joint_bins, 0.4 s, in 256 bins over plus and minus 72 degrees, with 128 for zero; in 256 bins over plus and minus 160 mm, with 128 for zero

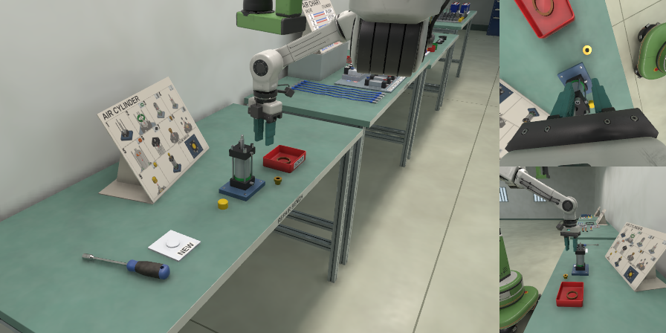R joints 61 93 -120 83 -83 60 108, 803 -190 165, 0 0 -100, -100 -2 0, 34. Torso joints 567. Base. Camera -52 676 684, 65 -61 -45, -68 -73 1

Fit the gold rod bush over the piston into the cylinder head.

130 114 121 114 122 120 93 93 128 128 128 128
